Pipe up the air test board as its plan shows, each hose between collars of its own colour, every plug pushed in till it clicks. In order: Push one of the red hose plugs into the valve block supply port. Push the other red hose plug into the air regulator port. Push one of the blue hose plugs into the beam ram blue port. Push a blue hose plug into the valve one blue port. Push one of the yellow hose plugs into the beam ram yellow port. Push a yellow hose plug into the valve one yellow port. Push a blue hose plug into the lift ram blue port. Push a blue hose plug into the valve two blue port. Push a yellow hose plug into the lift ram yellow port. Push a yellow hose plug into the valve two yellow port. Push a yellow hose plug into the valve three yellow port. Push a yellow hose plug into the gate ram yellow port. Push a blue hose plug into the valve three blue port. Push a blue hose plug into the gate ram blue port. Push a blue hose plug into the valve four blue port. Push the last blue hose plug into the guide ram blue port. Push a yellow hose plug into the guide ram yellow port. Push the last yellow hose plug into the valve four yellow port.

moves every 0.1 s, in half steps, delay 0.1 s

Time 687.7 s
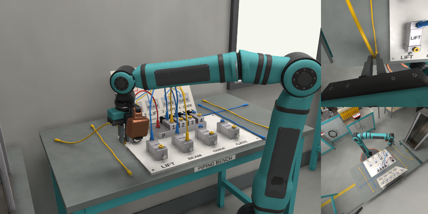C520 R468626503489599508581505558011

R637446561560482544500
R634448558548482531500
R612462548531486519500
R582476535
R550490520
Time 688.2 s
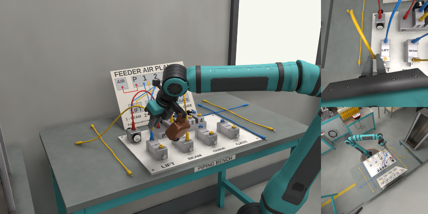C520 R492617515462584539573502568011

R524496509
hold
hold
hold
R499498498
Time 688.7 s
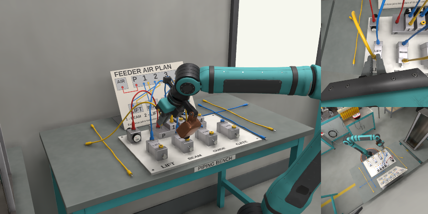C520 R499616517460582542572500569011

hold
R497498499
R497500497
hold
hold
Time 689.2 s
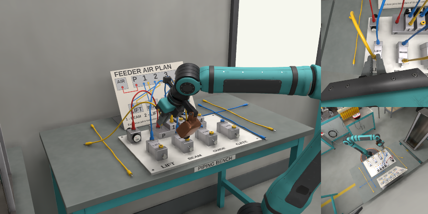C520 R499616517460582541572500569011

hold
hold
hold
hold
hold
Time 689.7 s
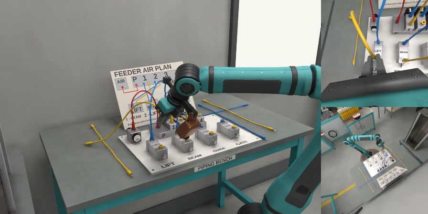C520 R499616517460582541572500569011

hold
R499518498
R499540498
R500564500
R500576500
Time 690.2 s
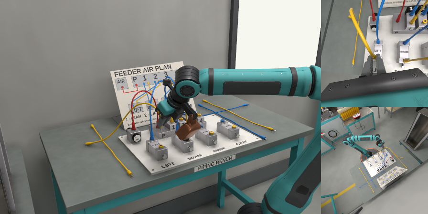C520 R498619517460582542572500569011

R500576500
R499566498
R499548498
R499534498
R499524498
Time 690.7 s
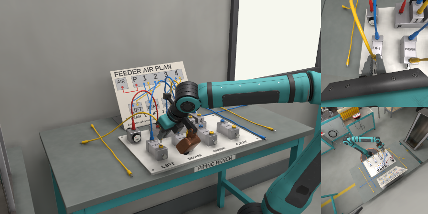C520 R498632517460582542572501569011

R499522498499500498500
R499522498
R497524499497500497500
R497528499
R498532501
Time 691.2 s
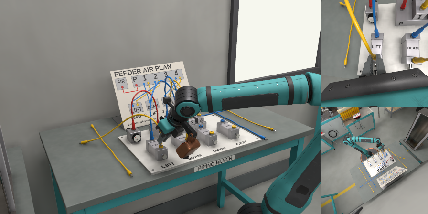C520 R498635517460582541572500569011

R498526501497500497500
hold
hold
hold
R499508498499500498500
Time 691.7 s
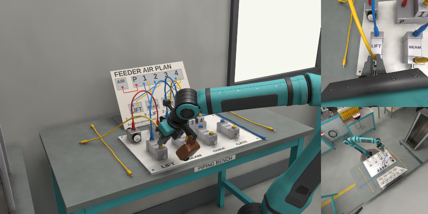C520 R498637517460582541572501569011

R499502498500500500515
R499500498
hold
hold
R501494496
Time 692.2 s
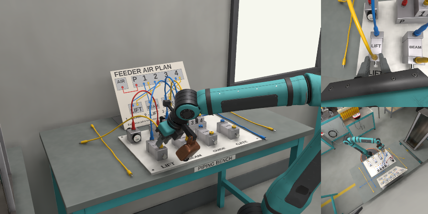C520 R498638517460582541572501569026

R506482492
R512464484
R515428474498502501500
R507398468497506503500
R473388473488518514500
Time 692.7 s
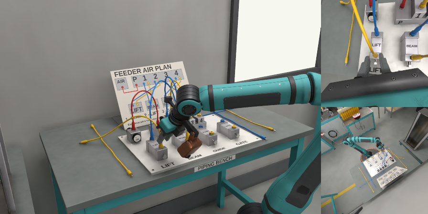C520 R500632515460582541573501569026

R436396485477530528500
R406422501467544540500
R393448513459552549500
R393468526455560550500
R395482533453564551500
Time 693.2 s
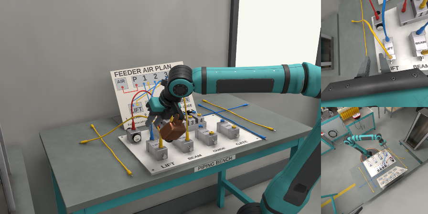C520 R488616514453580537583527549026

R398490541451566545500
R401498546448568542500
R403504552447570538500
R406508555446570534500
R407512559447572532500
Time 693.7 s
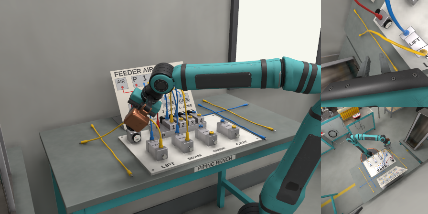C520 R469614522446578533582558497026

R407514559446572530503
R410520560446572530500
R410520560445570530500
R411524558446570530500
R411524558446570530500
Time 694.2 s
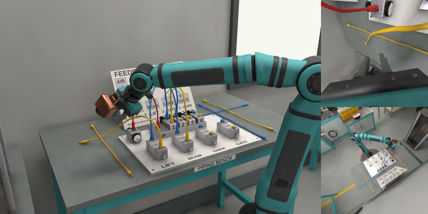C520 R452618533446579530555560442029

R413528555446572528500
R411530556446572528500
R412532553445572524500
R412534553445572524500
R410538554444572522500
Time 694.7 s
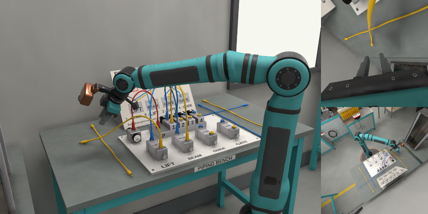C520 R433624545446580527506535407029

R408542554445572524500
R399554559450566522500
R395566561458556520500
R411564551473538515500
R438556535
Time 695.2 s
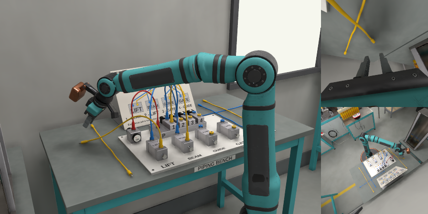C520 R416633555446581524467505406029

R468534519
R488516508499502503500
hold
R500500500
hold
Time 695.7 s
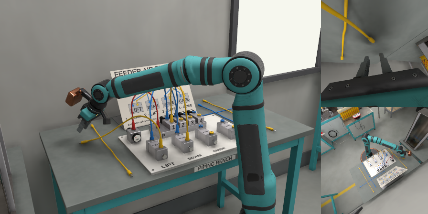C520 R410639558445580523461500408029

hold
hold
hold
R506496498
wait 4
R502508499
R504522499
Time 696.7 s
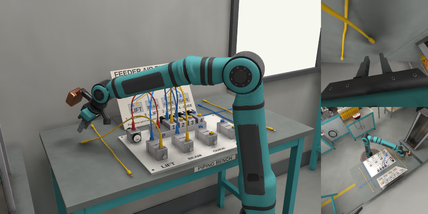C520 R410640558445580523461500408029

R504546499501502502500
R504564499
R504570499
R502562499
R502546499
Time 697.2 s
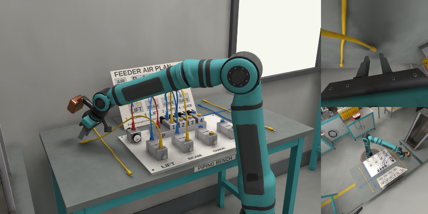C520 R411650558445580524460500408029

R502530499
hold
hold
hold
hold
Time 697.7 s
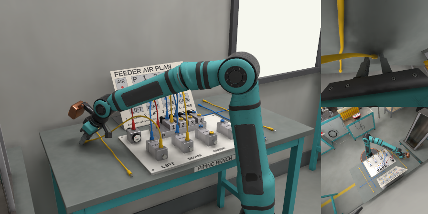C520 R411654558444580524460500408029

R502498499501500502471
hold
hold
hold
R504494499
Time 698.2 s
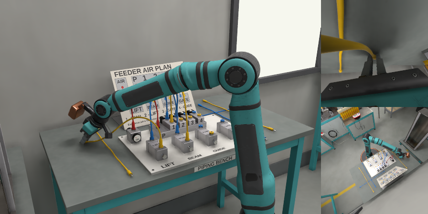C520 R411655558444579524460500408011

R504484499
R504468499
R502444499
R502422499
R502414499
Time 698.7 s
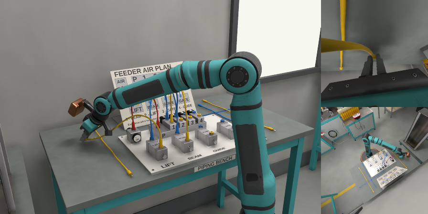C520 R411649558444579524460500408011

R501418497
R501442497
R501464497
hold
hold
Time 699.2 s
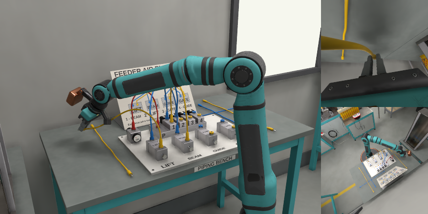C520 R411639558444579524460500408011

hold
hold
R509480508
R520460517496502499500
R544430540488512502500
R572408561478522503500
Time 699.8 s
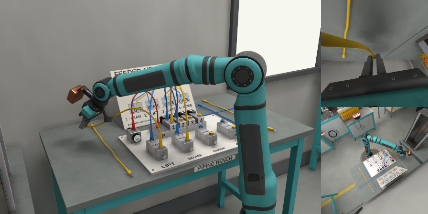C520 R413634560444580523459498409011

R593400575464540507500
R607398579456556512500
R614404575451568518500
R616412568452576520500
R622416560450580520500
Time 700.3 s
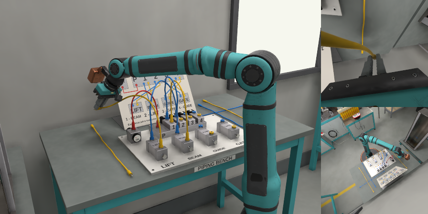C520 R431617574445581520433472431011

R626420554447580519500
R635422547445578518500
R643424541443576518500
R649426534440574517500
R656428528438572518500
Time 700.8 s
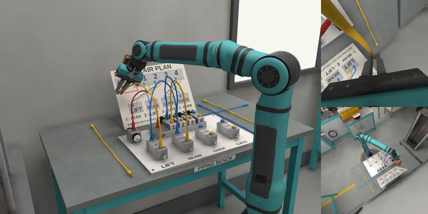C520 R453604583445581520417448479011

R658434523436572516500
R660438516436572516500
R659446510435572514500
R655454505437572514500
R649464499437572512500
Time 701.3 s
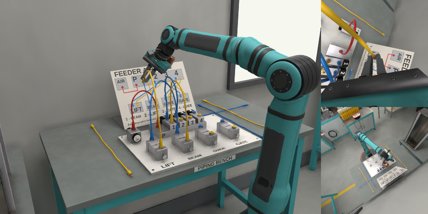C520 R482592587443581512428443539011

R641474495434570510500
R637490490430568505500
R632508485425562503500
R624546475424554499500
R611580467426546498500
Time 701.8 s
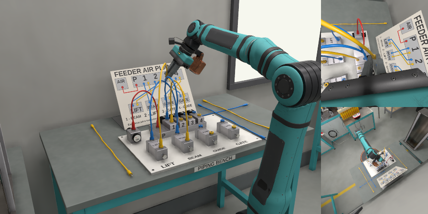C520 R510590585441581501462471588011

R582612461439532499500
R554622464458522499500
R529608472475512500500
R512582479
R505548488
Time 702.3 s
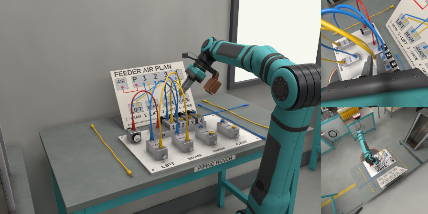C520 R521610580440579487477498597011

R502524493
hold
hold
hold
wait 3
R499500498
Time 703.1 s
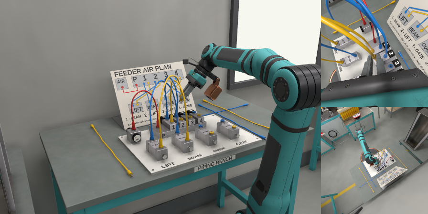C520 R521613579440579487477499597011

hold
hold
R499498498
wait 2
R501518497
R501540497
R501564497
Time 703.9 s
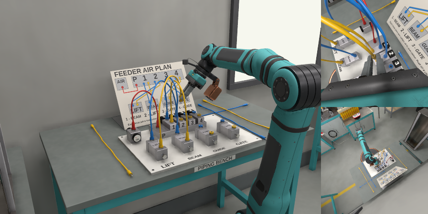C520 R521615579440579487477499597011

R502576499
R502574499
R501564497
R501546497
R501534497
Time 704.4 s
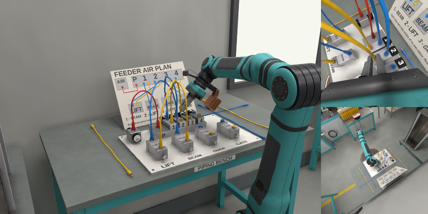C520 R521627579440579486477499597011

R501524497
R501520497
R499522498499500498500
R499524498501500497500
R499528498501500496500
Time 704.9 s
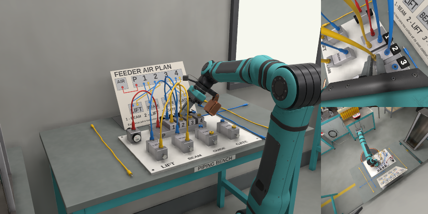C520 R521633579440579487477499597011

R497532499
R497528499501500496500
hold
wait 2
R499508498501500497500
R499502498500500500514
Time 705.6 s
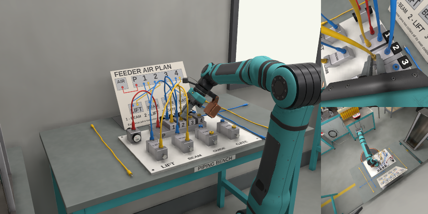C520 R521635579440579487477499597011

R499500498
hold
R501494497
R504492499
R511482501
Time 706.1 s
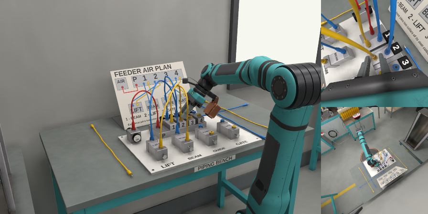C520 R520635579440579487477499597025

R520462502
R528424504
R531384505
R527350504
R518332503
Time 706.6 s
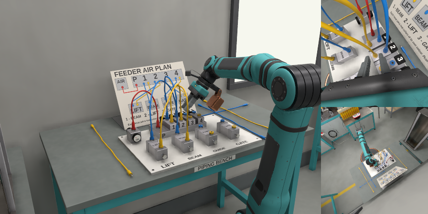C520 R525621580440579487477499597025

R509324503507496502500
R503328510514492506500
R502354527531486511500
R505390549545480515500
R510436572562476516500
